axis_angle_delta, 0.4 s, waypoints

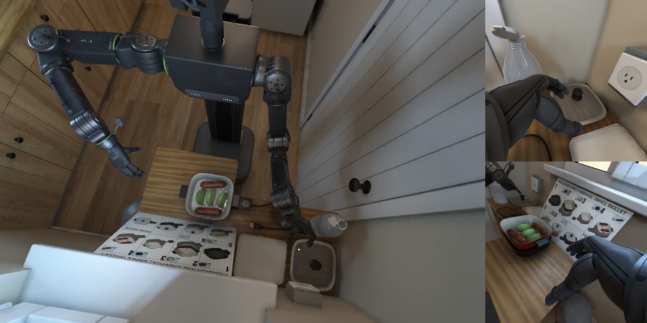R 383 -228 194, -17 38 -91, 91 40 0, 81, tips 13 -10 103, 18 89 104, 3 89 105, -10 90 102, -24 88 86. L 576 401 122, 71 2 -70, 2 -100 -1, 58, tips 13 -4 104, 20 -74 105, 5 -74 105, -9 -33 55, -18 -32 50. Base. Camera 581 132 1007, -30 1 -95, -15 99 6

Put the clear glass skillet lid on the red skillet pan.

right position: 0.0 0.1 0.0; thumb: 0.0 0.0 0.0; middle: 0.0 0.0 0.0; little: 0.1 -0.1 0.0
left position: 7.0 10.4 -2.6; rotation: 0.03 0.93 -0.37 23.6; gripper: 5.8; thumb: 0.0 0.0 0.0; index: 0.0 0.0 0.0; middle: 0.0 0.0 0.0; ring: 0.0 0.0 0.0; little: 0.0 0.0 0.0
base: 0.0 0.0 0.0
